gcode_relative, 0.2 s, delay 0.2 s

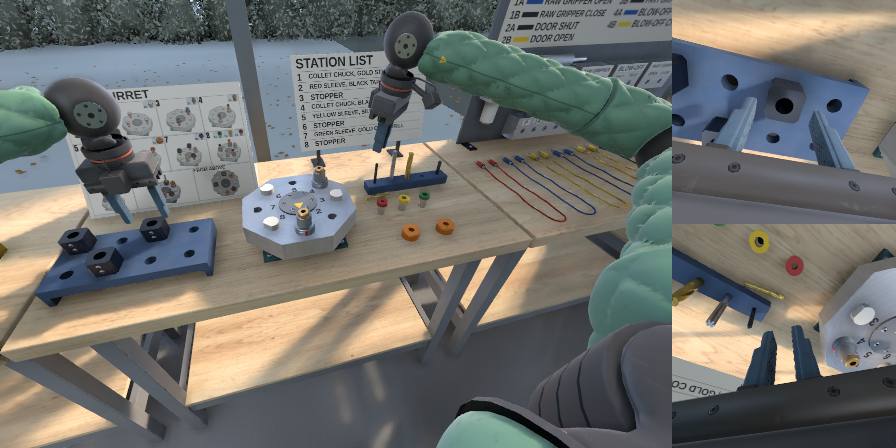R 653 -386 172, 12 9 -99, -58 81 0, 18. L 698 134 102, 0 0 -100, -16 -99 0, 58. Base. Camera 138 -37 456, 69 -31 -65, -41 -91 0

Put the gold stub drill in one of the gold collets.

T1 G91 G1 X2.4 Y0.8 Z-6.9 A0.1 B-1.1 C-16.6 S18.0
